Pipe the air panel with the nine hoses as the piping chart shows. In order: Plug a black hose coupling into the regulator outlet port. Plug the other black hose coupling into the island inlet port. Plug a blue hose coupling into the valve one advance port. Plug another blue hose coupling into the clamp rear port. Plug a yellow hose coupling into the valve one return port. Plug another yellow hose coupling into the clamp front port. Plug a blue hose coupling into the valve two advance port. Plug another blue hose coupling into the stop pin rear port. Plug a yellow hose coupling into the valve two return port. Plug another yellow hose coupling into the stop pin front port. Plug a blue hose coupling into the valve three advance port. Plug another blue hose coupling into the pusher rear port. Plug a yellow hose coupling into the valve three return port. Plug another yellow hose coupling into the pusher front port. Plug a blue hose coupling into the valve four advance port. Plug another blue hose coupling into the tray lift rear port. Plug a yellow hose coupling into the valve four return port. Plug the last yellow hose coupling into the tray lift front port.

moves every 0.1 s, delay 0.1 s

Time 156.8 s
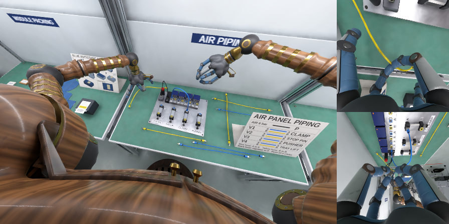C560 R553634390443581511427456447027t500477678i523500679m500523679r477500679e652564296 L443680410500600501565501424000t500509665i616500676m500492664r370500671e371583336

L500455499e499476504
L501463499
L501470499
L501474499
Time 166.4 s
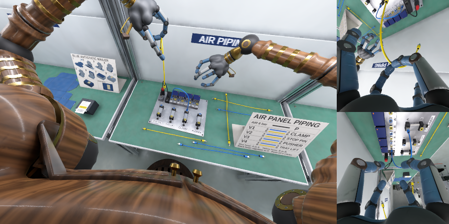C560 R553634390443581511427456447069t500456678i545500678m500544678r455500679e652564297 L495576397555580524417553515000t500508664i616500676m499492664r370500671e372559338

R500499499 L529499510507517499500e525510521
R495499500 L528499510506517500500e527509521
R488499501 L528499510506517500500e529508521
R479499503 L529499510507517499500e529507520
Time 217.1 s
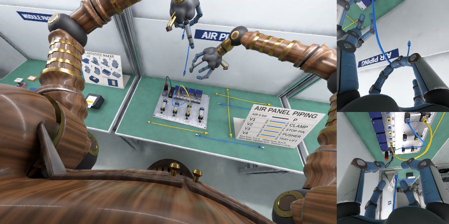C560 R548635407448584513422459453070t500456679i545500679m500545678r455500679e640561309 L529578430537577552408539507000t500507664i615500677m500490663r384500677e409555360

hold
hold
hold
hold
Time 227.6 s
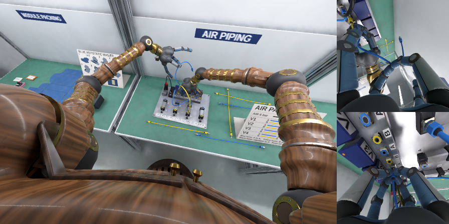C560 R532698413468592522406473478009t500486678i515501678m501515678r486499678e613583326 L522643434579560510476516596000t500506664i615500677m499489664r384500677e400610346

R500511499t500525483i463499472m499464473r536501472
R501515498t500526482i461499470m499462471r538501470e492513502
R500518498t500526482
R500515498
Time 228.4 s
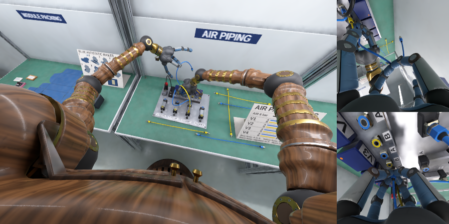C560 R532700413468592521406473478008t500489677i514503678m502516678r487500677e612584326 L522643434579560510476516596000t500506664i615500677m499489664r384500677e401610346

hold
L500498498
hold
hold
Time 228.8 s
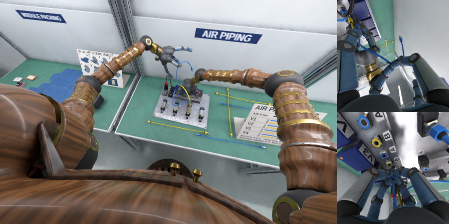C560 R532700413468592521406473478008t500488677i514502678m502515678r487499678e612584326 L522642434579560510476516596000t500506664i615500677m499489664r384500677e400610346

R499502499500500501500
hold
Rt500518488i472498481m498472481r528501481
Rt500505497i491499495m499491495r509500495
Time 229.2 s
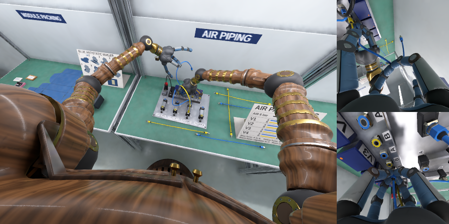C560 R532700413468592521406472478008t500488677i514502678m502516678r487499678e612584326 L522642434579560510476516596000t500506664i615500677m499489664r384500677e400610346

Rt500499500i501500500m500501500r499500500
R499502498t500499500i501500500m500501500r499500500
Rt500498500i501500500m500501500r499500500
Rt500498499i502500499m500501499r498500499
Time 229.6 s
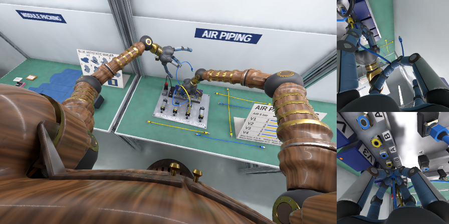C560 R532700413468592521406472478012t500486677i516503678m502518679r485499678e612584326 L522643434579560510476516596000t500506664i615500677m499489664r384500677e400610346

Rt500496499i504499500m500503499r496500499
Ri505499500m500503499
Ri506499501m500502500
Rt500498501i503499501m499501501
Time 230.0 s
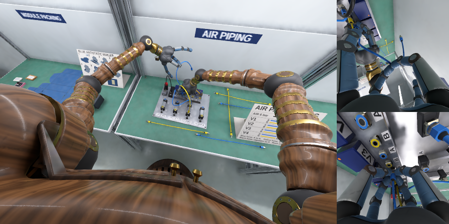C560 R532701413467592521407472478019t500482676i520502677m502521678r481499677e612585326 L522642434579560510476516596000t500506664i615500677m499489664r384500677e400610346

Ri501499501r498501501 L501499498
hold
R501497499t500498501
R502493498i499500500
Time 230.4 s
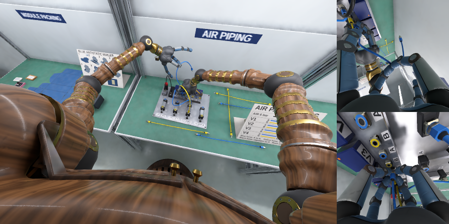C560 R532700413467592521407472478021t500481677i521501678m502521679r480500678e612585326 L522643434579560510476516596000t500506664i615500677m499489664r384500677e400610346

R504487497t500499501
R509482496e507490498
R514481496t500499501i500499501m499501500e509489497
R516485498i501499501r499500501
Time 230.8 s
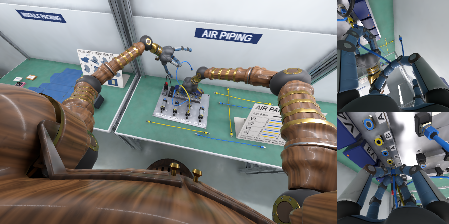C560 R536694412468592522406472478023t500480678i521501678m501522679r479500678e617579324 L522643434580560510476516596000t500506664i615500677m499489664r384500677e400611346

R514491499
R509495499t500499500m498497499
Rm498496498
Rm498496498
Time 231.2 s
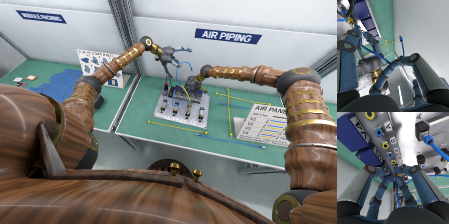C560 R539692412467592521407472478025t500478679i521500679m501523679r478500679e619579323 L522643434579560510476516596000t500506664i615500677m499489664r384500677e400611346

hold
Rm499499500
Rm500500501
Rt500498500i502500500m500503501r498500500
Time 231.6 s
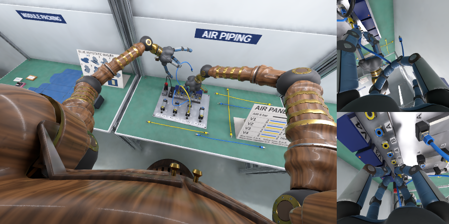C560 R539692412467592521407472478023t500478679i521500679m500521679r478500679e619579323 L522643434579560510476516596000t500506664i615500677m499489664r384500677e400611346

R508498500500499499500t500493500i508500500m500508500r493500500
R518497503t500487500i513500500m501516500r487500500
R531495506501497498500t500485500i515500500m501516500r485500500e507504496 L502498498501502500500
R541494508502496497500t500490500m500511500e511503493 L503498497501504499500
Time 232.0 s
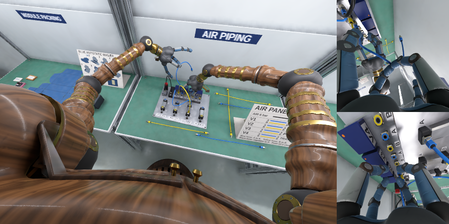C560 R547691414469593521407474475048t500466679i532500679m500534679r468500679e622578321 L522643434580560510477516596000t500506664i615500677m499489664r384500677e401610346

R546493510502496497500e512505491 L504497496502505499500
R546493510501496497500e509506493 L504496495503507499500
R542490510501495497500e506504495 L505496495504508499500
R537487510502495496500e504500497 L505497495504508499500
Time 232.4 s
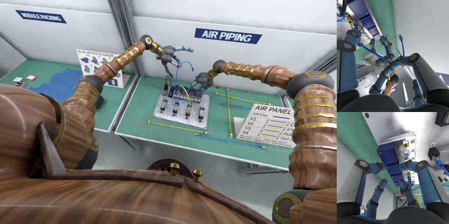C560 R566687419471594521408479468058t500461679i538500679m500539679r462500679e628578318 L524641432581558504487512598000t500506663i615500677m499489664r384500677e403611347

R525478511502494495500e498492502 L505496495503509499500
R514470511502493495500e494487506 L504496495503508499500
R504462512503492494500e491482509 L504496495503507499500
R497457513503492494500e488478510 L503497496502505500500
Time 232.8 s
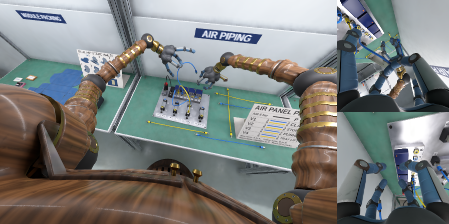C560 R574676425476595522410487458058t500461679i538500679m500539679r462500679e628571318 L526640431582557497499507600000t500506663i615500677m499489664r384500677e406610348

R493454513503492494500e486478511 L502497497501503500500
R492454513503492494500e484477511
R494462511502493495500
R496472507501494496500
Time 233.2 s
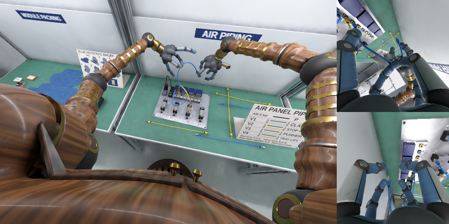C560 R571657431482596523415497447058t500461679i538500679m500539679r462500679e624560321 L526640430582557495502506600000t500506663i615500677m499489664r384500677e407610349

R498485502501497498500
hold
R501499499
R500499499500500500500
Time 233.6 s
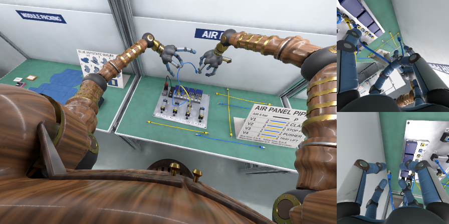C560 R570654432483596523417499445058t500461679i538500679m500539679r462500679e623558322 L526640430582557495502506600000t500506663i615500677m499489664r384500677e407610349

R500499498
hold
hold
hold
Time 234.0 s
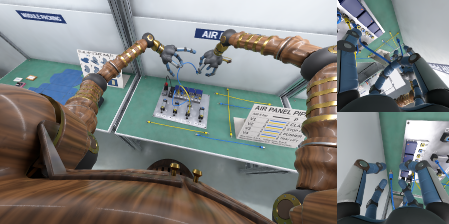C561 R570654432483596523417499445058t500461679i538500679m500539679r462500679e623558322 L526640430582557495502506600000t500506663i615500677m499489664r384500677e407610349

hold
hold
hold
hold
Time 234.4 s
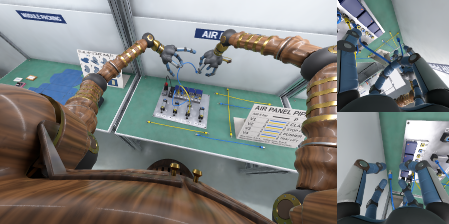C561 R570654432483596523417499445058t500461679i538500679m500539679r462500679e623558322 L526640430582557495502506600000t500506663i615500677m499489664r384500677e407610349

hold
hold
R489504504501500499500t500501500i498500500m500499500r502500500
R478510510502500499500t500505498i492500497m500492497r509500497
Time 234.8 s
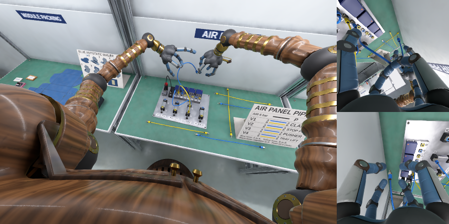C560 R569654433483596524417499445058t500462679i538500679m500539679r462500679e621559323 L526640430582557495502506600000t500506663i615500677m499489664r384500677e407610349

R475513511502500499500t500501499i498500499m500498499r502500499e474513515
R478512509502500499500t500505498i492500497m500492497r508500497e476510513 L499500499
R484512507t500499502i503500502m500503502r497500502
R491512504t500501500i498500500m500498500r503500500
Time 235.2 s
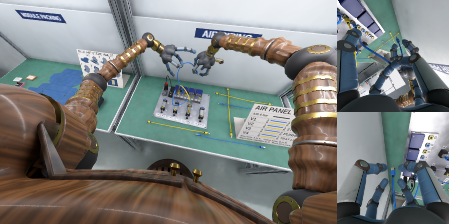C561 R559660437484595525417501444048t500466677i532500677m500533677r468500677e613563327 L526640430582557495502506600000t500506663i615500677m499489664r384500677e407610349

R497507501t500497501i505500502m500504502r495500502
hold
R501499498
Rt500500501
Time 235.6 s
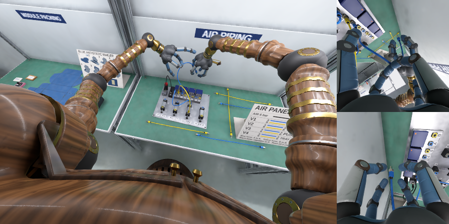C561 R558662438484595526417501445054t500463678i536500679m500536678r464500679e611564328 L526640430582557495502506600000t500506663i615500677m499489664r384500677e407610349

hold
Rt500503500i496500500m500496500r505500500
Rt500509500i490500500m500491500r510500500
Rt500512500i488500500m500489500r512500500
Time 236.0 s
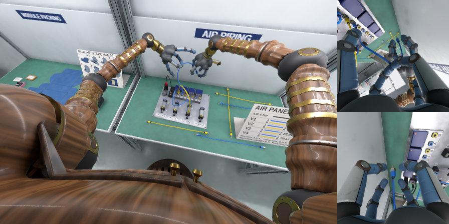C561 R558662438484595526417501445047t500467679i533500679m500533679r467500679e611564328 L526640430582557495502506600000t500506663i615500677m499489664r384500677e407610349

Rt500512500i488500500m500488500r513500500
Rt500512500i487500500m500488500r513500500
Rt500512500i488500500m500488500r512500500
Rt500505500i494500499m500494500r507500499
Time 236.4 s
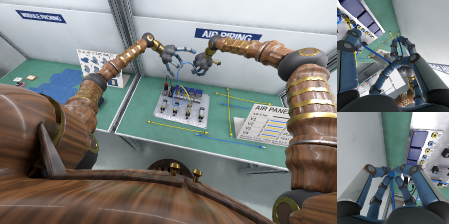C561 R558662438484595526417501445017t500482679i519500680m500519679r482500680e611564328 L526640430582557495502506600000t500506663i615500677m499489664r384500677e407610349

Rt500504499i495500499m500494499r505500499
Rt500506496i491500495m500491495r509500495
Rt500512493i483500490m500483490r517500490
Rt500515491i478500486m500478486r522501486
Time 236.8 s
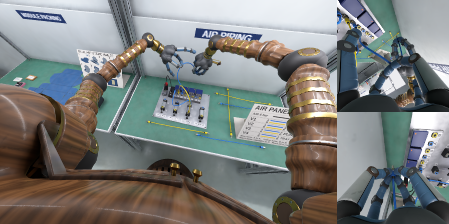C561 R558662438484595526417501445012t500485678i516501679m500516679r485499679e611564328 L526640430582557495502506600000t500506663i615500677m499489664r384500677e407610349

Ri479499487
Rt500515491i477499486m500478486r522502486
Ri476499485m500477485r523502485
Rt500516490
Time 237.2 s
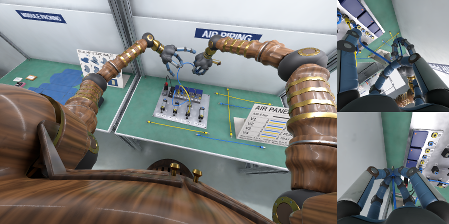C561 R558662438484595526417501445010t500486678i515501678m500516678r486499678e611564328 L526640430582557495502506600000t500506663i615500677m499489664r384500677e407610349

Lt500484484i502500500m501526475r499500500
Ri476498484 Lt500493490i511500495m501516485r489500495
Lt500506497i522500488m501499495r481500490
Ri475498484m500476485r524503485 Lt500513500i517500490m501491499r478500486
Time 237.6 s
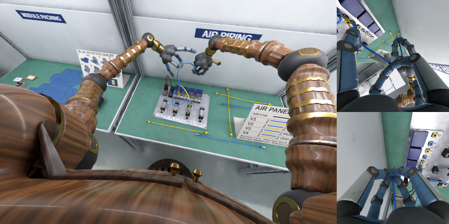C561 R558662438484595526417501445010t500486678i515501678m500515678r486499678e611564328 L526640430582557495502506600000t500508663i622500674m499490663r378500674e407610349

Lt500513501i516500489m501489501r482500487
Lt500509502i512500490r487500490
Lt500502500m500496501r492500494
Lt500499500
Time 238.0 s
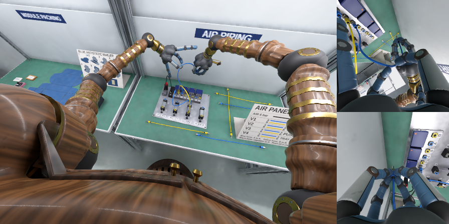C561 R558662438484595526417501445010t500486678i515501678m500515678r486499678e611564328 L526640430582557495502506600021t500521663i644500659m500480663r355500658e407610349

Lm500501500
hold
R499497498500502500500i475497484 L500498499
R496493496501505501500 L497496499
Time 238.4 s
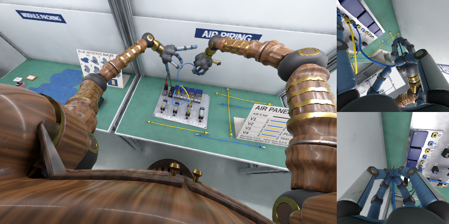C561 R558662438485595526416501446010t500486678i515501678m500515678r486499678e611564328 L526640430582557495502506600019t500520663i646500658m500480663r354500658e407610349

R492487493501509502500 L493493499
R489481490501514503500e501485499 L488488499
R486477488501516504500e499479500 L483483499
R484476488501517504500i475496484m499476484r523504485 L478479499500499501500
